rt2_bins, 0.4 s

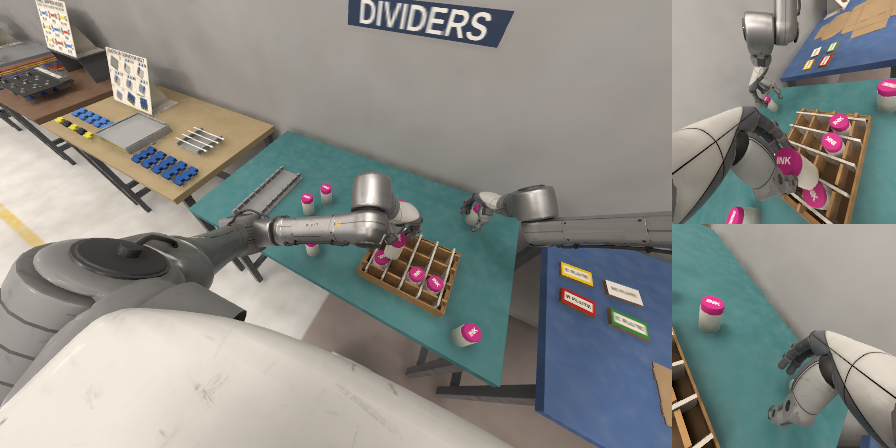R 733 -195 130, -1 1 -100, 92 39 -1, 56, tips 13 14 134, 26 87 136, 7 87 135, -10 43 71. L 505 9 206, 0 1 -100, -74 68 0, 38, tips 14 -23 134, 26 -77 135, 6 -78 135, -11 -47 60. Base. Camera 125 30 736, 54 24 -81, 41 -91 0

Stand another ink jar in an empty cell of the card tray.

0 195 96 122 126 128 107 117 128 128 128 128 128 128 128 128 128 128 128 128 121 106 98 128 128 128 197 128 128 128 128 128 128 128 128 128 128 128 128 128 128 128
